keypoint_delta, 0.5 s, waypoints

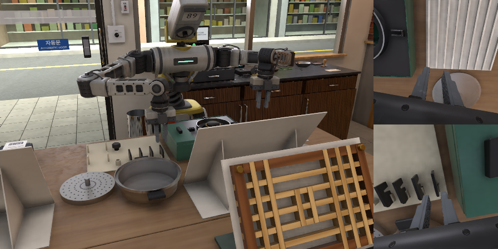R -104 482 1093, 0 100 0, 95 0 31, 20. L 321 397 1247, -1 100 1, 99 1 12, 24. Base. Camera 564, 0 36 93, 100 1 0

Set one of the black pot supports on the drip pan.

R501507501 L588493490501500507505501491 B500500500
